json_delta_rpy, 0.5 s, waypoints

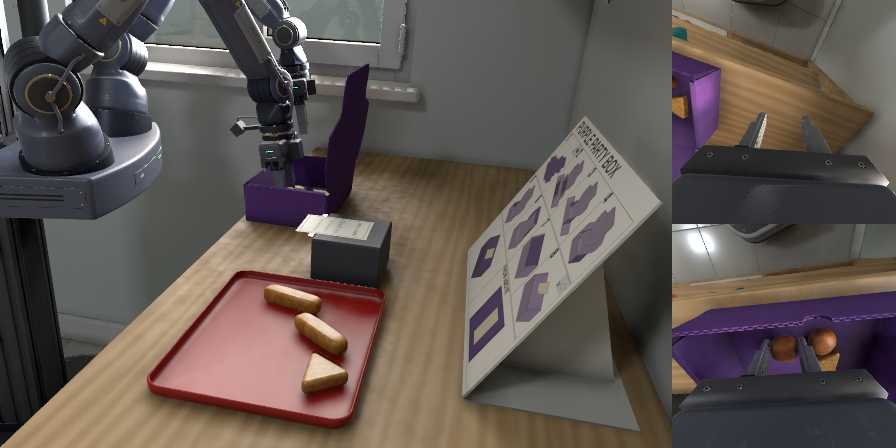R 470 -71 31, 17 -4 -99, 28 96 0, 37. L 498 219 109, 17 -1 -98, 1 100 0, 50. Base. Camera 509 -1215 437, 5 92 -38, 100 -4 5

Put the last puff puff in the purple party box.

{"right": {"position": {"x": 0.8, "y": -1.5, "z": -10.4}, "rotation": {"roll": 0.1, "pitch": -0.1, "yaw": 0.1}, "grip": 0.32}, "left": {"position": {"x": 0.2, "y": 0.1, "z": -0.2}}}
